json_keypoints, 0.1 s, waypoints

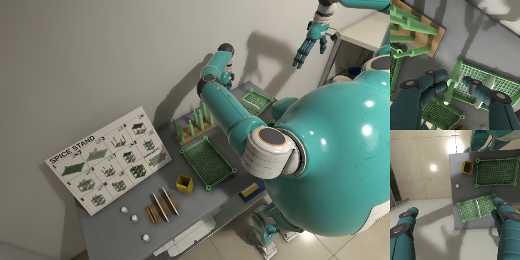R 301 -281 339, 0 0 -100, 0 100 0, 126, tips 0 -75 146, 12 74 147, -12 74 147. L 520 -6 131, -11 10 -99, 47 -87 -14, 26, tips 0 22 146, 12 -21 147, -12 -21 147. Base. Camera -174 498 883, 60 -26 -76, -52 -85 -12
{"right": {"points": [300.7, -281.2, 458.9, 301.2, -353.7, 338.5, 301.1, -207.6, 339.2], "thumb": [0.0, -74.9, 145.6], "index": [11.5, 73.7, 146.7], "middle": [-11.5, 73.7, 146.7]}, "left": {"points": [532.9, -18.0, 249.6, 530.6, -25.9, 127.7, 508.9, 14.2, 134.3], "thumb": [0.0, 21.9, 145.8], "index": [11.5, -21.3, 146.8], "middle": [-11.5, -21.3, 146.6]}, "base": [0.0, 0.0, 0.000]}

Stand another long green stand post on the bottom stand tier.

{"right": {"points": [300.3, -279.8, 458.9, 301.3, -353.0, 339.0, 301.2, -206.9, 338.8]}, "left": {"points": [532.4, -18.8, 249.9, 530.2, -26.5, 128.0, 508.5, 13.6, 134.5], "thumb": [0.0, 21.8, 145.9], "index": [11.5, -20.9, 146.7], "middle": [-11.5, -21.1, 146.6]}, "base": [-0.2, 0.0, 0.000]}
